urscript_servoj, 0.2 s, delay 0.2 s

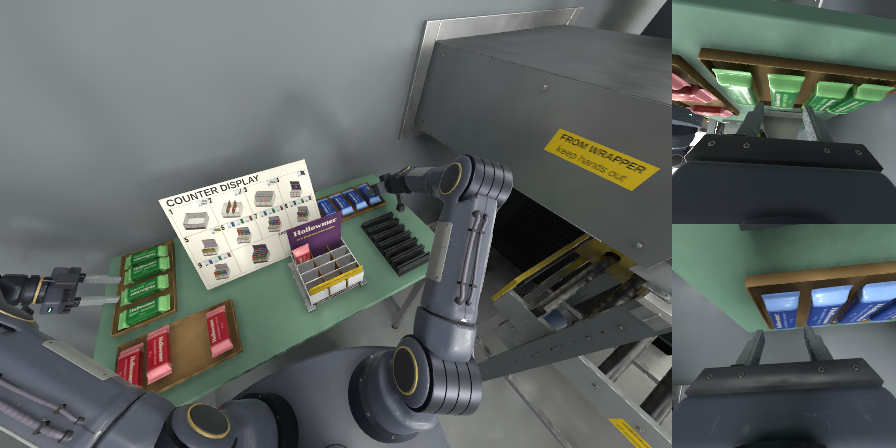R joints 17 45 -7 75 39 20 109, 692 -373 933, 69 14 -71, -20 98 0, 57. L joints 42 55 -15 41 34 99 50, 493 512 928, 16 -69 -71, 97 23 0, 56. Torso joints 522. Base. Camera 49 -21 1533, 63 -18 -75, -27 -96 0
servoj([0.2981, 0.7839, -0.1221, 1.3008, 0.6740, 0.3562, 1.8992]) # right
rq_move(123) # right
servoj([0.7395, 0.9520, -0.2564, 0.7126, 0.5988, 1.7206, 0.8765]) # left
rq_move(125) # left
set_torso([0.522])
set_base([0.000, 0.000, 0.0000])

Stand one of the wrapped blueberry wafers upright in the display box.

servoj([0.7448, 0.9898, -0.2516, 0.7643, 0.6022, 1.6404, 0.8364]) # left
